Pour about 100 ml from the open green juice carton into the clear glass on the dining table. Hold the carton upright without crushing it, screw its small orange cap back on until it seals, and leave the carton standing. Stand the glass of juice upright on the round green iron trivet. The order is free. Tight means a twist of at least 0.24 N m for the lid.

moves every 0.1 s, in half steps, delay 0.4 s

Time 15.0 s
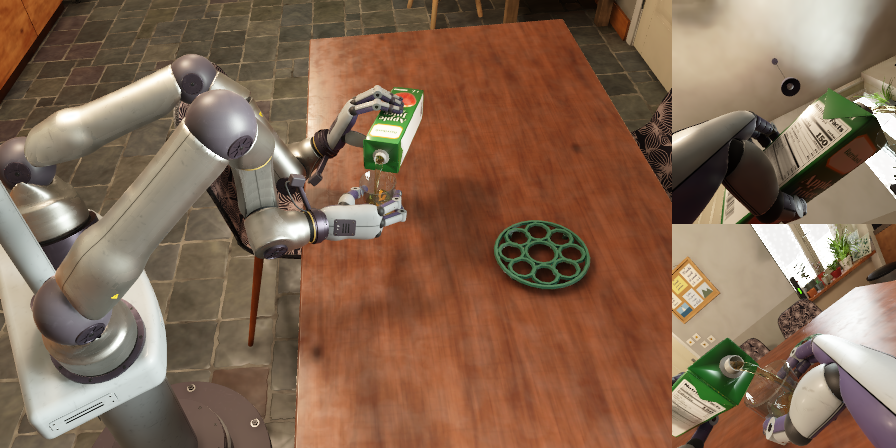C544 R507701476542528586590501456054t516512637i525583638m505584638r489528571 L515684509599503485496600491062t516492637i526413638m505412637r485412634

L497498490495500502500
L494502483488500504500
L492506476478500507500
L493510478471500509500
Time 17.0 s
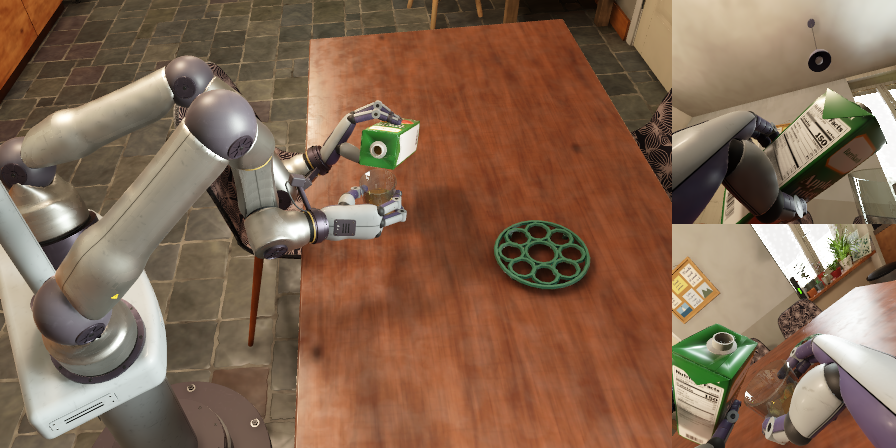C544 R507701476542528586590501456054t517512637i525583638m505583638r489528571 L512688503598509483484588456062t516492637i526413638m505412637r485412634

hold
hold
hold
hold
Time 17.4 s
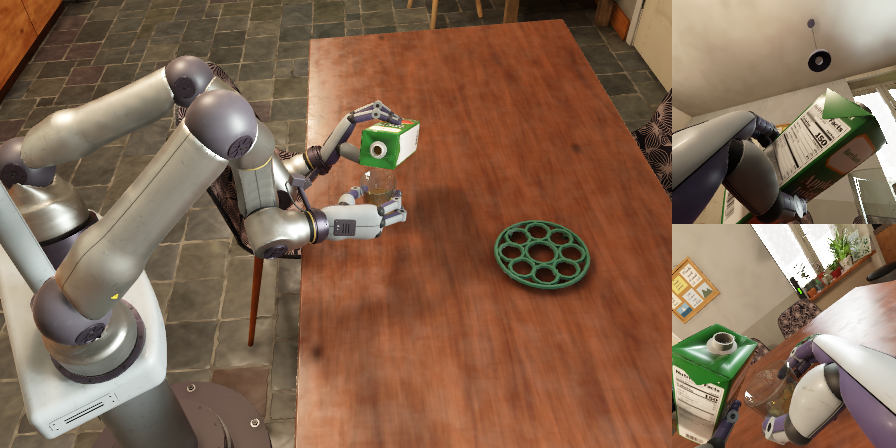C544 R507701476542528586590501456054t517512637i525583638m505583638r489528571 L512688503598509483484588456062t516492637i526413638m505412637r485412634

hold
L500498504508500496500
L502500507517500494500
L503496510522500493500
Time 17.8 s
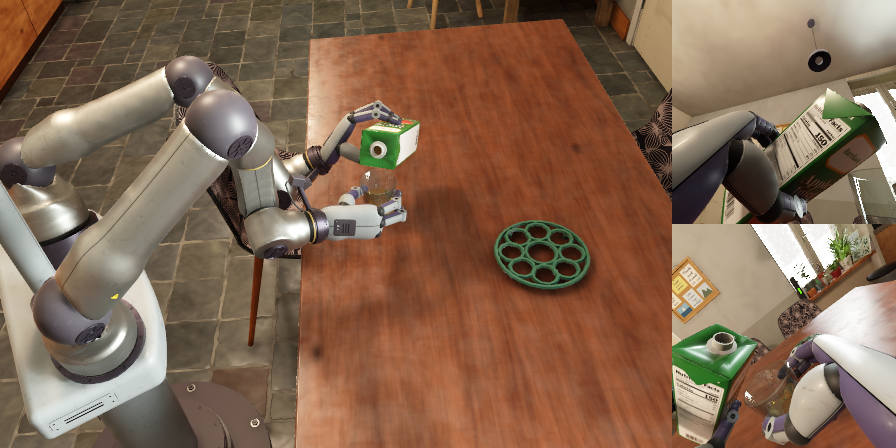C544 R507701476542528586590501456054t517512637i525583638m505583638r489528571 L512688503598509483484588456062t516492637i526413638m506412637r485412634

L503486510524500492500
L503482510525500490500
L501484509522500491500
L501486509520500492500t503460492i499518497m500509498r500505499
